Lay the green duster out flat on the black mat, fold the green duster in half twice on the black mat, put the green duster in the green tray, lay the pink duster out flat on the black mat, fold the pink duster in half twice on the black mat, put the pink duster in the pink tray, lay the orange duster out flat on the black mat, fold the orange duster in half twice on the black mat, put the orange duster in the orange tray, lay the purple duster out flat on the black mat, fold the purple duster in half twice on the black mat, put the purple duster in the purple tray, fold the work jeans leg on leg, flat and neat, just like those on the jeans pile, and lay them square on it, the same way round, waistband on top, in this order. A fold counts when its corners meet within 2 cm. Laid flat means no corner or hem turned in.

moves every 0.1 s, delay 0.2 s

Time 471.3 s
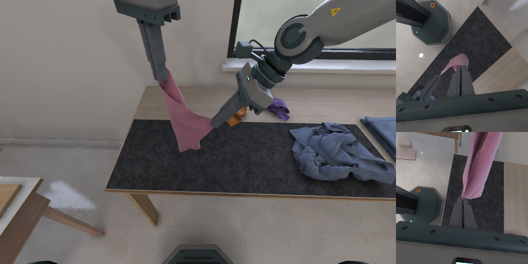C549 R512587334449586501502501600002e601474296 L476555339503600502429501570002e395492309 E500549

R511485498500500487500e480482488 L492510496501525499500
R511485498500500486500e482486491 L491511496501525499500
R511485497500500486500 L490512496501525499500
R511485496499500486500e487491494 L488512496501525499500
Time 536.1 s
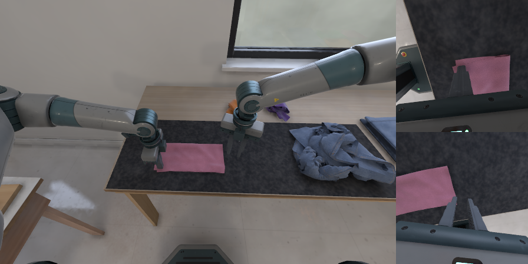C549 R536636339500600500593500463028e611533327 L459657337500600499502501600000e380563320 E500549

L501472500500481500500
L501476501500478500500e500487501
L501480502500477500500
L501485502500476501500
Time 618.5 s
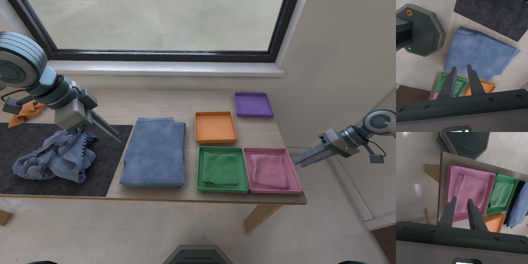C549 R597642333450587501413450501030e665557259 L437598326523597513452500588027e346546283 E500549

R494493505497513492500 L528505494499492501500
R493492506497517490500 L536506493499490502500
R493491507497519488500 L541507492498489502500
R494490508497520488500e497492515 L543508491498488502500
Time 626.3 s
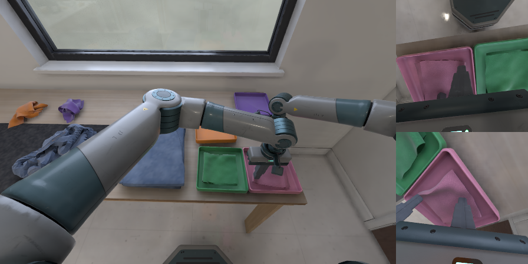C549 R580661347504594467575519564000e632568311 L558657325500600500400500501000e475575331 E500549

L504507499
L505507499
L506506499
L507505498
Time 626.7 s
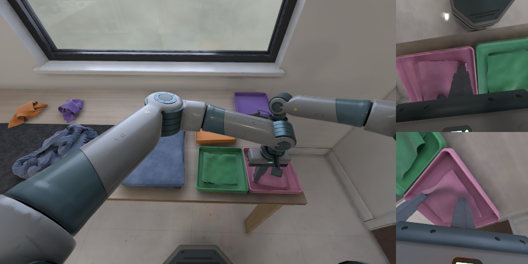C549 R580661347504594467575519564000e632568311 L560660325500600500400500502000e477577330 E500549

L508504498
L509503497
L509501497
L508500497
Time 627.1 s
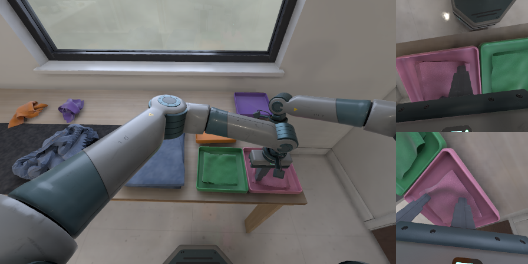C549 R580661347504594467575519564000e632568311 L562662325500600500400500502000e479578329 E500549

L505500498
hold
L501500499
hold
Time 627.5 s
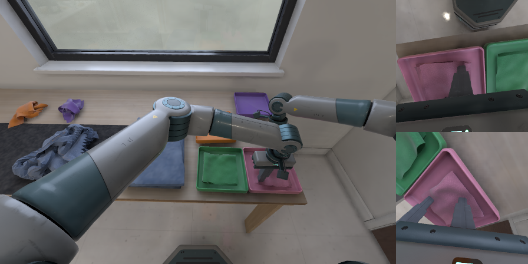C549 R580661347504594467575519564000e632568312 L565662325500600500400500502000e481578328 E500549

hold
hold
R499488500 L500488499
R498478501 L499476499e500485504
R498470502501496501500 L496462498500502500500
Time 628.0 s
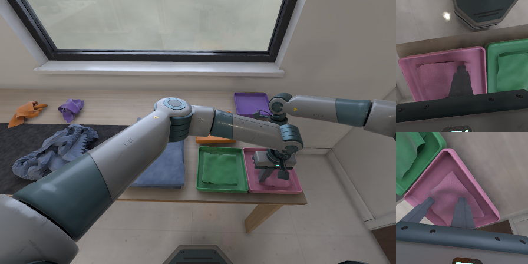C549 R580661347504594467575519564000e632568312 L565662325500600500400500502000e482578328 E500549

R498469501502492501500 L490454497500505500500
R500474500504487502500 L479452496500507500500
R501480498504484503500 L468454494500508500500
R502484496505483503500 L458459493500508500500e462474517
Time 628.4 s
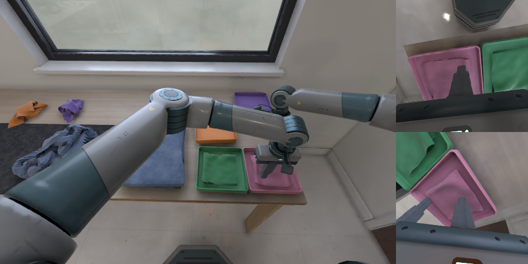C549 R579652348505595470570518569000e633563311 L563649324500600501400500505000e479570331 E500549

R502487494505483504500 L451463492500508500500
R503489492505482504500 L449467492500508501500
R504491491505482504500 L448469493500509501500
R504492490505481504500 L448468494500510500500
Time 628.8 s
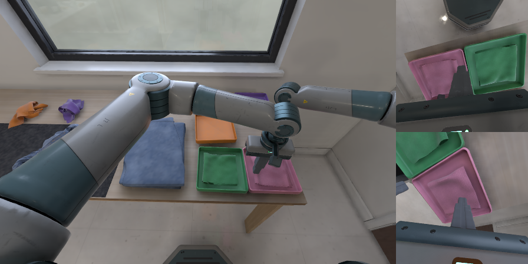C549 R580648347507597476555517582000e637561308 L549638322501600501401500514000e466563336 E500549

R505492489505480504500 L447467496501512499500
R505493488505480504500 L447466497502513499500
R505494488505480504500 L445467498503513499500
R505496487505479503500 L445470497503513499500
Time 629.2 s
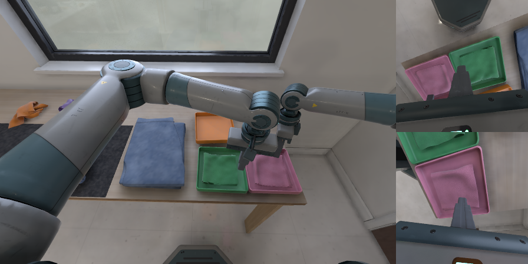C549 R582646344507598483536514592000e641560303 L533628321502600503403501526000e450557339 E500549

R505498487504479502500 L444473496503514499500
R505499486503479502500 L443475497503514499500e442480497
R505500485502479501500 L443475498503513499500
R505501485502479501500 L443476498503513499500
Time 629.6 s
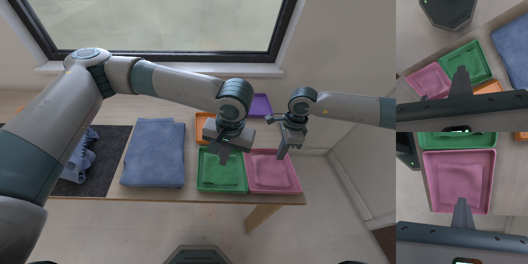C549 R584646340507599489513510599000e646560298 L516619320504600506408502540000e432551340 E500549

R505502483503479501500 L444478498503513499500
R505503483503480501500 L443479497503513499500
R505503483503480501500 L442480496503513499500
R504504482502480501500 L441481497503513499500
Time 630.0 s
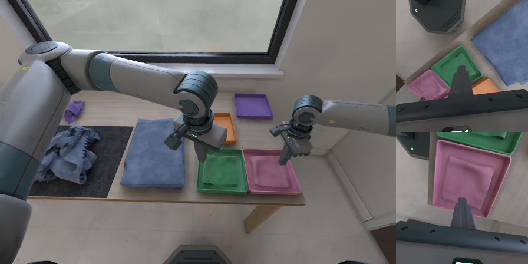C549 R585648336507600494490507599000e649560293 L499613320507599509415501553000e412547336 E500549

R504505481502480501500 L441482499503513499500
R504506481502480501500 L441483500503512499500
R504507481502481501500 L442486500503512499500
R504506484502484500500 L451490500503510499500
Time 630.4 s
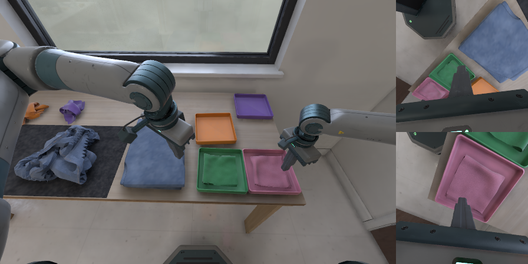C549 R587650330507600498469504595000e653561288 L480608320510599511424501564000e391544327 E500549

R503505487502488500500 L463494500502508500500
R501503492501493500500 L477497499
hold
R500500498
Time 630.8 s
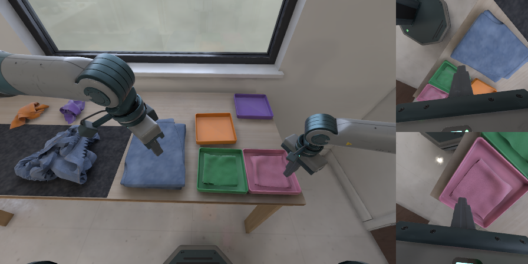C549 R588652326507600501455502589000e655562284 L468605320513598513430500572000e376544318 E500549

hold
hold
hold
hold
hold
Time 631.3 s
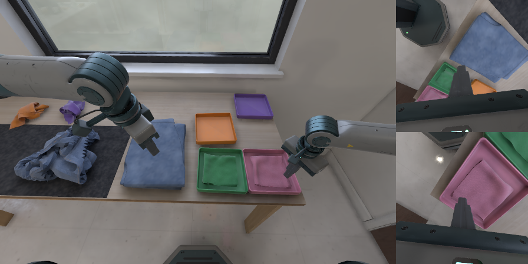C549 R588652326507600501454502589000e655562283 L466605320512598512430499572000e374544317 E500549

L498499500
hold
L498499499
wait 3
R496509495499499503500
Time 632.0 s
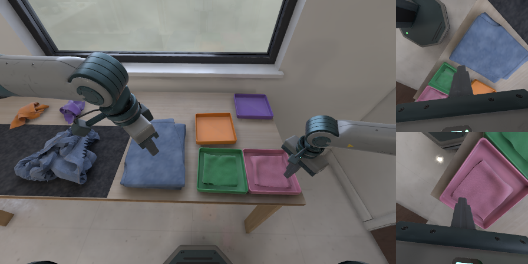C549 R588652326507600501454502589000e655562283 L466605320512598512430499572000e374544317 E500549

R493520492499498506500
R493529490499497507500
R494531492
R497523495
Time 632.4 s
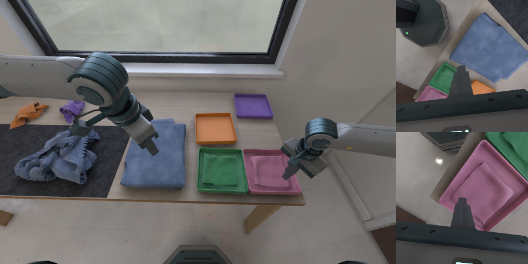C549 R587657324502600500452501588000e656564282 L466605320512598512430499572000e374544317 E500549

hold
R499504498500500501500
hold
hold
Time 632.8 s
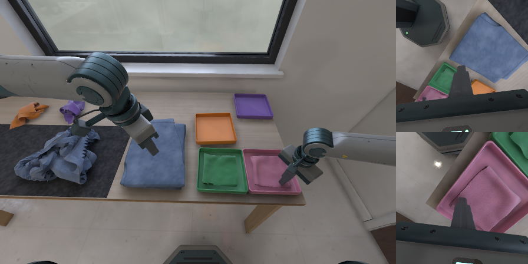C549 R586663323500600500451500587000e655566282 L466605320512598512430499572000e374544317 E500549

hold
R502500499
R505501498
R508502497
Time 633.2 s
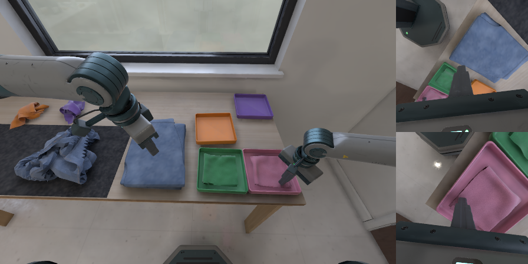C549 R586663323499600500452500587000e656566281 L466605320512598512430499572000e374544317 E500549

R510501495
R510501495
R508501495
hold
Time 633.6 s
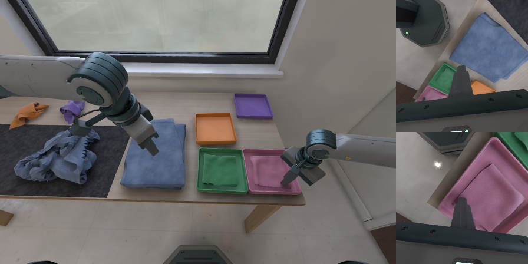C549 R589664322499600500452500588000e657566278 L466605320512598512430499572000e374544317 E500549

R502500498
hold
hold
R500501499
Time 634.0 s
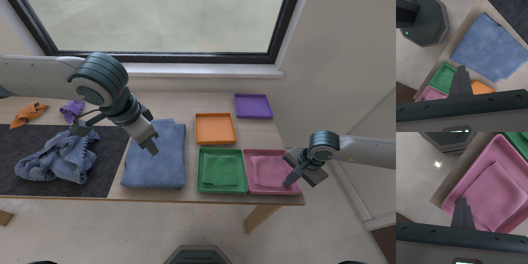C549 R590664321499600500452500587000e657566277 L466605320512598512430499572000e374544317 E500549

R499503499
hold
hold
hold
R499493499
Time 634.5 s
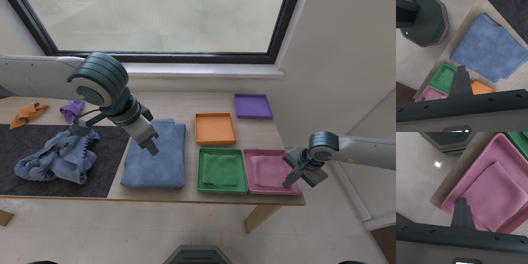C549 R590665322499600500452500588000e657566277 L466605320512598512430499572000e374544317 E500549

R499485499
R497474501
R495466503
R491462507e498486509
R488464510
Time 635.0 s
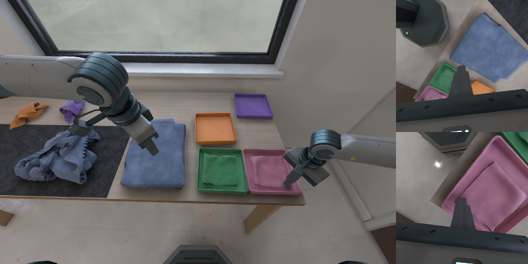C549 R590660322499600500452500588000e658564277 L466605320512598512430499572000e374544317 E500549

R487470511
R489478509
R492487505
hold
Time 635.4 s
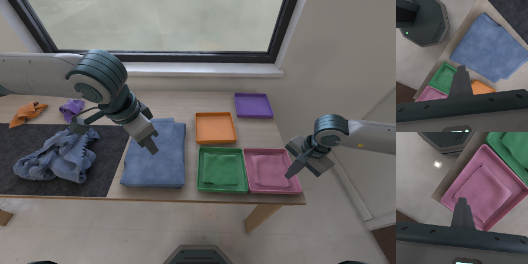C549 R587648325499600500452500588000e657559280 L466603320512598513430499572000e374543317 E500549

R498497500
hold
hold
hold
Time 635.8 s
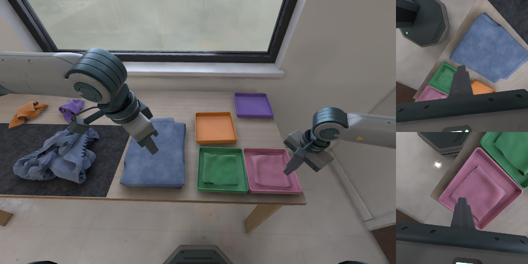C549 R585646326499600499452500588000e656558281 L466603320512598512430499572000e374543317 E500549

hold
R499499499500496500540
R500499499500491500540
R500499498500485500540
R500499498501481501520
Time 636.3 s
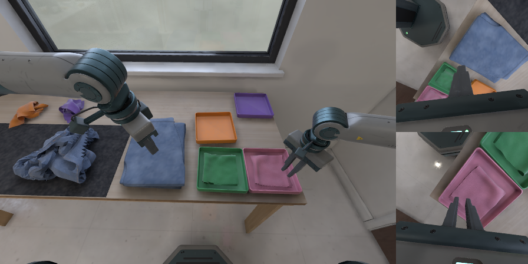C549 R585646326499600499449500586040e656558281 L466603320512598512430499572000e374543317 E500549

R499500498501479501500
R499501498501478501500
R499502499501477501500
R500503499501477501500
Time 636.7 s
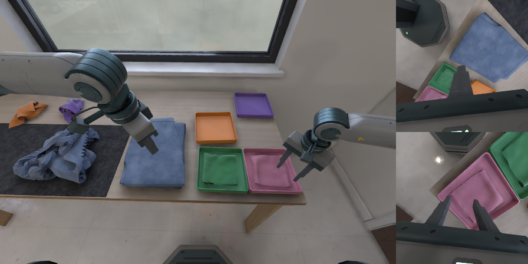C549 R585646326498600500431499573060e657558280 L466603320512598512430499572000e374543317 E500549

R500503499501477501500
R500504498501477501500
R500504498501477501500
R500505497500477501500
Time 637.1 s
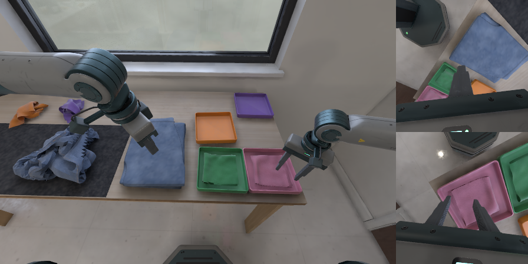C549 R585647325497600500415497553060e657559280 L466603320512598512430499572000e374543317 E500549

R500506497500478501500e500498501
R500507497501478501500
R499509498501477501500
R499511497501477501500
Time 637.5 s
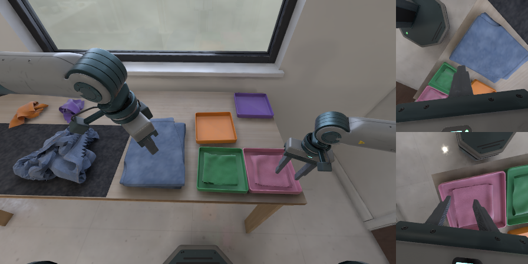C549 R585650325496600500405496531060e657559279 L466603320512598512430499572000e374543317 E500549

R499515497501479501500
R499518497501482501500
R500520497500488500500
R500519497500493500500
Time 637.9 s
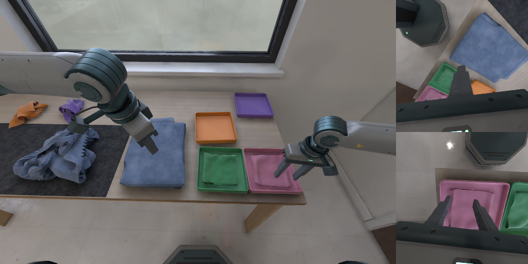C549 R585654324495600500400495508060e657560279 L466603320512598512430499572000e374543317 E500549

R500514498
hold
hold
hold
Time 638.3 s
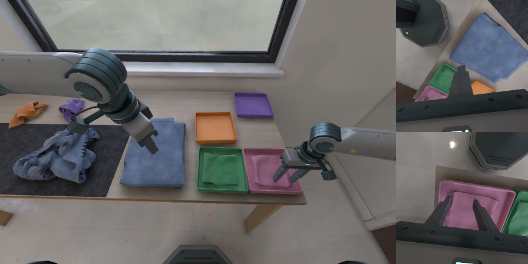C549 R585659323495600499400495501060e657562280 L466603320512598512430499572000e374543317 E500549

hold
R501501498
R503504497500500501500
R504508497
R503510498
